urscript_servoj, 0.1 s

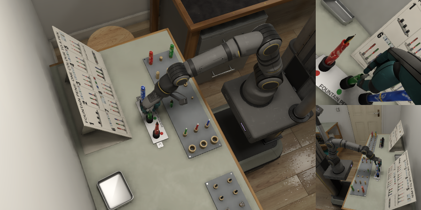R joints 20 13 17 95 -1 36 -5, 561 -24 950, 0 0 -100, 100 1 0, 8, tips 13 24 104, 13 53 105, 5 36 62. Torso joints 431. Base. Camera 776 476 2148, -19 -39 -90, -92 38 3
servoj([0.3536, 0.2309, 0.2978, 1.6545, -0.0197, 0.6229, -0.0825])
rq_move(229)
set_thumb([0.013, 0.024, 0.104])
set_index([0.013, 0.053, 0.105])
set_middle([0.005, 0.036, 0.062])
set_torso([0.431])
set_base([0.000, 0.000, 0.0000])

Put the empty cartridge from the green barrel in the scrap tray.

servoj([0.3533, 0.2360, 0.2973, 1.6428, -0.0208, 0.6298, -0.0829])
rq_move(247)
set_thumb([0.013, 0.028, 0.104])
set_index([0.013, 0.048, 0.105])
set_middle([0.005, 0.037, 0.063])
set_base([0.000, 0.000, 0.0001])
